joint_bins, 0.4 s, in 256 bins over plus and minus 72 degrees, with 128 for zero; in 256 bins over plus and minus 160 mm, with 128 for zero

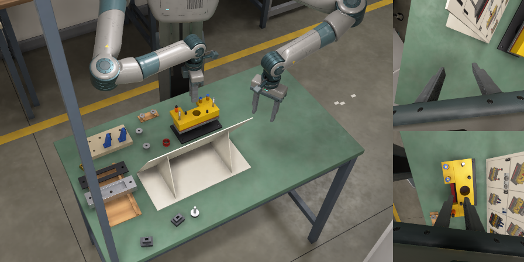R joints 74 12 -97 128 -110 91 18, 362 21 175, 0 1 -100, 99 14 0, 26. L joints 92 54 -113 123 79 -71 -148, 490 285 187, 0 0 -100, -61 -79 0, 68. Torso joints 898. Base. Camera 1651 -117 1506, -64 8 -77, 10 100 2

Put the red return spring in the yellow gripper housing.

128 148 128 122 128 121 103 99 128 128 128 128 128 128 128 135 128 128 128 128
